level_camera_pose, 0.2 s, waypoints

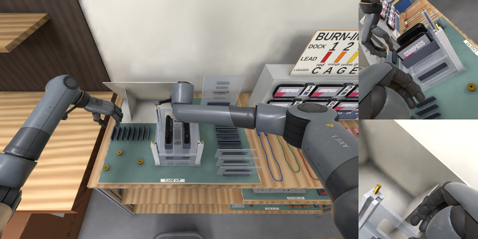R -20 572 523, -2 100 3, -11 -3 99, 18, tips 17 30 123, 25 64 125, 6 64 125, -14 64 120. L -292 564 425, 0 100 -1, -98 0 -18, 33, tips 17 -22 124, 26 -71 124, 6 -71 124, -15 -71 121. Base. Head -1 52. Camera 775, 0 78 62, 100 0 0
R495643381498600503489497599018t500500500i500500500m500500500r500500500 L427641356500600499402500482033t500500500i500500500m500500500r500500500 B500500500 E500500

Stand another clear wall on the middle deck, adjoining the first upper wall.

R498636379498600503489497599018i500499500 Li500501500
